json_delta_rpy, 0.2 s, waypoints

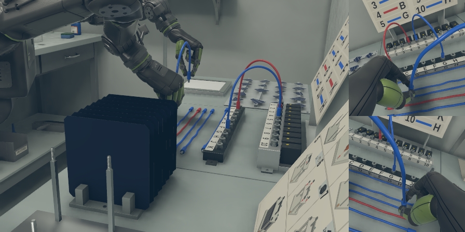R 450 -129 108, 20 33 -92, 83 -55 -1, 0, tips 16 36 123, 17 57 125, 7 45 63, -11 43 56, -22 42 51. L 548 44 160, -8 -29 -95, -94 34 -3, 0, tips 16 -36 124, 16 -57 126, 7 -45 62, -10 -43 56, -22 -42 51. Base. Camera 212 -1072 391, 24 92 -31, 97 -25 2

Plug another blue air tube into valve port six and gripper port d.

{"right": {"position": {"x": 25.3, "y": -11.3, "z": 13.3}, "rotation": {"roll": 5.6, "pitch": -3.8, "yaw": 0.6}, "thumb": {"thumb_x": 2.2, "thumb_y": 15.7, "thumb_z": -5.9}, "index": {"index_x": 1.7, "index_y": -15.2, "index_z": -6.2}, "middle": {"middle_x": 0.0, "middle_y": 0.2, "middle_z": 0.6}, "ring": {"ring_x": 0.3, "ring_y": -0.1, "ring_z": 0.2}, "little": {"little_x": 0.6, "little_y": -0.5, "little_z": 0.3}}, "left": {"position": {"x": 7.5, "y": -19.5, "z": -6.4}, "rotation": {"roll": -7.9, "pitch": 3.2, "yaw": 0.9}, "grip": 0.01, "thumb": {"thumb_x": 1.3, "thumb_y": -9.5, "thumb_z": -3.0}, "index": {"index_x": 1.5, "index_y": 10.9, "index_z": -3.5}, "middle": {"middle_x": 0.0, "middle_y": 0.0, "middle_z": 0.5}, "ring": {"ring_x": -0.2, "ring_y": -0.3, "ring_z": -0.1}, "little": {"little_x": 0.4, "little_y": 0.0, "little_z": -0.1}}, "base": {"forward": 0.2, "left": 0.1, "turn_left": 0.0}}
